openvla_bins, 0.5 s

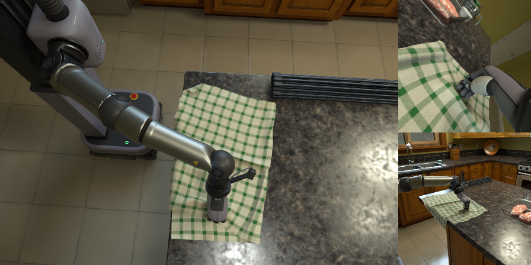R 59 232 797, 3 36 93, -11 93 -36, 0, tips 11 54 99, 18 39 104, 4 33 101, -10 39 103. Camera 1767, 0 -33 -95

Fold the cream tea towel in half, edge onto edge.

130 126 122 128 128 128 0 122 95 149 131 148 138 127 138 134 128 130 128
